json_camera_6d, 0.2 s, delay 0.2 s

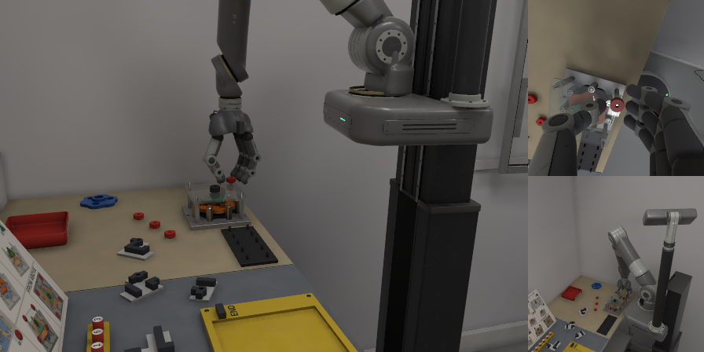R -89 -5 1345, -1 96 27, 86 -13 49, 32, tips 0 -28 176, 30 26 178, 0 27 178, -30 26 178. Base. Camera 467, 2 -96 -28
{"arm": {"position": [-0.089, -0.005, 1.345], "rotation": [-0.508, -0.242, 0.827, 0.861, -0.128, 0.492], "gripper": 0.032, "thumb": [0.000, -0.028, 0.176], "index": [0.030, 0.026, 0.178], "middle": [0.000, 0.027, 0.178], "ring": [-0.030, 0.026, 0.178]}, "base": [0.000, 0.000, 0.000]}

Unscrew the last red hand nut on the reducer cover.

{"arm": {"position": [-0.089, -0.005, 1.347], "rotation": [0.363, -0.254, 0.896, 0.932, 0.110, -0.346], "gripper": 0.031, "thumb": [0.000, -0.028, 0.176], "index": [0.030, 0.026, 0.178], "middle": [0.000, 0.027, 0.178], "ring": [-0.030, 0.026, 0.178]}, "base": [0.000, 0.000, 0.000]}
